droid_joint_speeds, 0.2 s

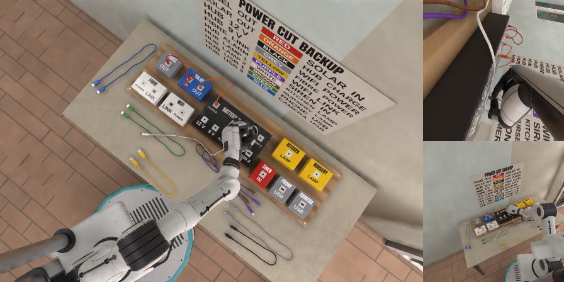R joints -2 40 108 -39 -57 -30, 788 166 93, 90 4 -43, -3 100 4, 0, tips 21 54 154, 26 79 156, 9 64 89, -15 60 80, -31 59 73. Torso joints 487. Base. Camera 529 49 1277, 7 13 -99, 86 -51 0

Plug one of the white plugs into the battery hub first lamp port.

[0.01, 0.01, 0.01, 0.01, -0.02, -0.01, 1.00, 0.000, 0.000, 0.000, 0.000, 0.000, 0.000, 0.000, 0.000, 0.000, 0.000, 0.000, 0.000, 0.000, 0.000, 0.000, 0.000, 0.000, 0.000, 0.00]
